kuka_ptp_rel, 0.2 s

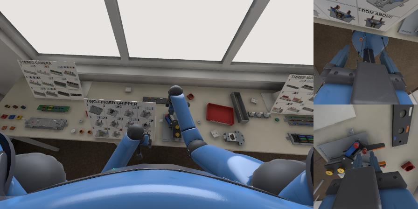R joints -16 17 82 0 -98 -68, 524 -91 90, 0 0 -100, 99 -11 0, 26. L joints -30 -19 124 0 -106 28, 283 98 112, 0 0 -100, -4 -100 0, 94. Torso joints 776. Base. Camera 98 2 886, 51 1 -86, 2 -100 0

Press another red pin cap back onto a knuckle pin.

R: PTP_REL {A1 2.65, A2 0.66, A3 0.13, A4 -0.02, A5 -0.72, A6 8.55}
